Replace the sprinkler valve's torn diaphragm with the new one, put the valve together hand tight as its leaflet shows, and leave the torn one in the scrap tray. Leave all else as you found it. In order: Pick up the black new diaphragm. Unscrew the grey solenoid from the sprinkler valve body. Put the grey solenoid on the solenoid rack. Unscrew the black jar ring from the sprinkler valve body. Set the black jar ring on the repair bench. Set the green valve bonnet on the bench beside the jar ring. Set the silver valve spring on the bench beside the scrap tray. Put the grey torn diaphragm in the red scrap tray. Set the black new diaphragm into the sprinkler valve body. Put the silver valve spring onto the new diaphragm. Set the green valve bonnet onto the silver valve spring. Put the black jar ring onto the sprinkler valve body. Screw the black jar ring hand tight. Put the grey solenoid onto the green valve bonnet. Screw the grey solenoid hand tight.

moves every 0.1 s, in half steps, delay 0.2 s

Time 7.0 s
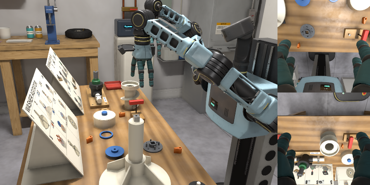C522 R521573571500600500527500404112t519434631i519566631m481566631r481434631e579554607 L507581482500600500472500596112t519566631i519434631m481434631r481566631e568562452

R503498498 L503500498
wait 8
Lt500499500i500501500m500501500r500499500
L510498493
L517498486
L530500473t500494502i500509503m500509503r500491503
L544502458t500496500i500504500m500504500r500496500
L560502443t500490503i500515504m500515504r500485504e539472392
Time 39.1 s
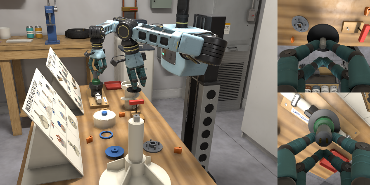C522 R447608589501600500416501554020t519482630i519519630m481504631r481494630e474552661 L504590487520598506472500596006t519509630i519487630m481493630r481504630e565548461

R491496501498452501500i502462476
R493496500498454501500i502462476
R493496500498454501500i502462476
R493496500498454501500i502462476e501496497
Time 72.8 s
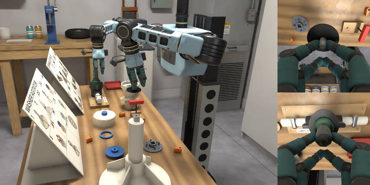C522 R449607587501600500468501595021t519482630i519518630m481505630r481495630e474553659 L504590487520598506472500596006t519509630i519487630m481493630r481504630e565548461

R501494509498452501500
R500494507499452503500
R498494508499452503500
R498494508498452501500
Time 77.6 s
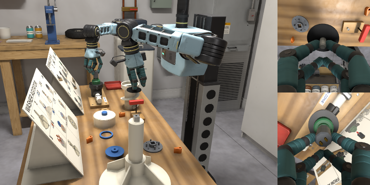C522 R441607587500600500441500420024t518480630i519520631m481507631r481493631e473557658 L504590487520598506472500596006t519509630i519487630m481493630r481504630e565548461

Rt500488501i500511500m500519500r500481500
Rt500491501i500509500r500482500
Rt500498501i500503500m500514500r500486500
Rt500503500i500499500
Rr500497500
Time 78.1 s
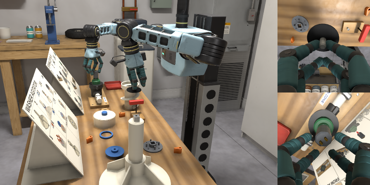C522 R441607587500600500441500420043t518469631i519529631m481522631r481478631e473557658 L504590487520598506472500596006t519509630i519487630m481493630r481504630e565548461

R502500503500504500500
R503498505499518498500m500501500
R507494507499538498500
R511494509499564498500
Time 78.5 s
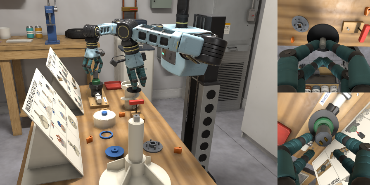C522 R441607587500600500440500420039t518473631i519528631m481527631r481473631e473557658 L504590487520598506472500596006t519509630i519487630m481493630r481504630e565548461

R514496510500586500500
R517498511500598500500
R517500508500602500500
R519498507500604500500
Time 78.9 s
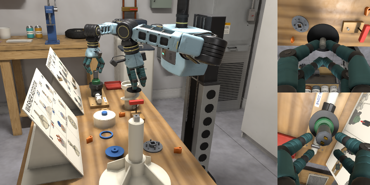C522 R443606589500600500411500455038t518473631i519528631m481527631r481473631e473556660 L504590487520598506472500596006t519509630i519487630m481493630r481504630e565548461

R519498504500604500500
R518498502500604500500e502492503
R518500498500602500500
R517500496500602500500
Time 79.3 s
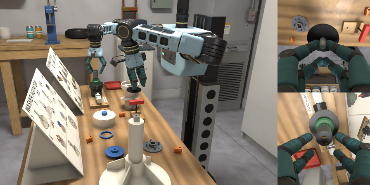C522 R446606589500600500401500515038t518473631i519528631m481527631r481473631e474556661 L504590487520598506472500596006t519509630i519487630m481493630r481504630e565548461

R516500492499604498500
R515500490499604498500
R514500488500604500500
R513500487500604500500
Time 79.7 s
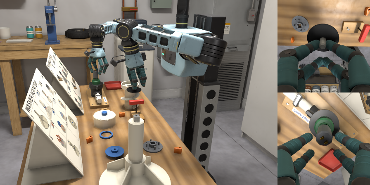C522 R448606588500600499427501569038t518473631i519528631m481527631r481473631e474555661 L504590487520598506472500596006t519509630i519487630m481493630r481504630e565549461

R510498486500604500500e497490485
R507500486500604500500
R504500485500604500500
R502500484500602500500
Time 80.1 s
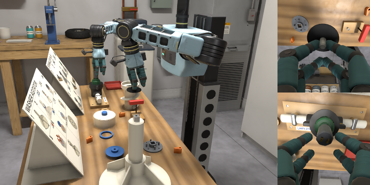C522 R450606586500600500480500598038t518473631i519528631m481527631r481473631e473554659 L504590487520598506472500596006t519509630i519487630m481493630r481504630e565549461

R497500485499602498500
R496500486499602498500
R494500487500604500500
R492500488500604500500
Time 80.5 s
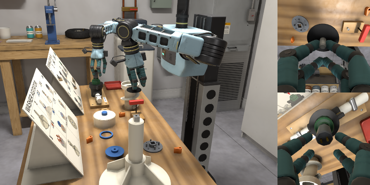C522 R450607583501600499532500595038t518473631i519528631m481527631r481473631e473554657 L504590487520598506472500596006t519509630i519487630m481493630r481504630e565549461

R491500489500604500500e499490484
R489500491500604500500 Lt500492497i500516493m500513493r500486493
R488498493500604500500 Lt500496499i500510496m500508496r500492496
R485498496500604500500
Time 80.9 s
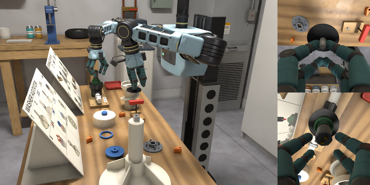C522 R448607581501600499581500559038t518473631i519528631m481527631r481473631e472553654 L504590487520598506472500596006t519509630i519487630m481493630r481504630e565549461

R484498498500602500500
R484498501500602500500 Lt500494498
R483500504500604500500
R484500506500604500500
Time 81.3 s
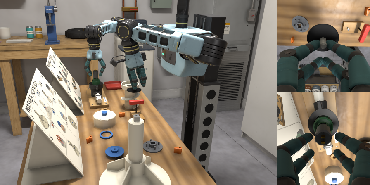C522 R445607580500600499600500495038t518473631i519528631m481527631r481473631e472551652 L504590487520598506472500596007t519510631i519487630m481493630r481504630e565549461

R485500510500604500500
R489498512500602500500
R488498515500604500500
R489498517500604500500e502488506
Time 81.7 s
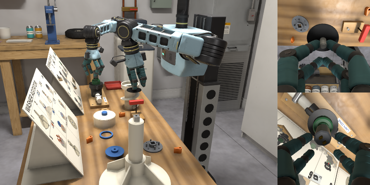C522 R443607580500600499583500444038t518473631i519528631m481527631r481473631e472551651 L504590487520598506472500596007t519510631i519487630m481493630r481504630e565549461

R492500517500600500500
R496500515500584500500
R499500513500564500500
R501498509500538500500
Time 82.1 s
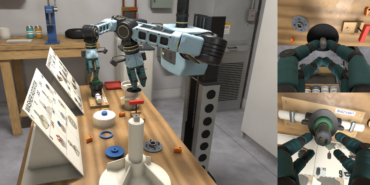C522 R441607583500600500537500407038t518473631i519528631m481527631r481473631e473549653 L504590487520598506472500596007t519510631i519487630m481493630r481504630e565548461

hold
hold
R501500502
hold
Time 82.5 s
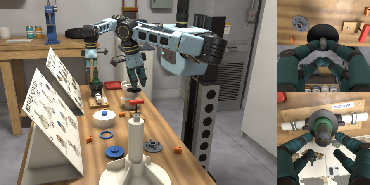C522 R441607584500600500515500401038t518473631i519528631m481527631r481473631e473549654 L504590487520598506472500596007t519510631i519487630m481493630r481504630e565548461

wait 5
R499500503t501505500i500496500m500495500r500505500
hold
Rt500505500i500496500r500505500
Rt500505500i500496500m500495500r500505500 Lt500493497i500509497r500491496
Rt500505500i500496500m500496500r500505500
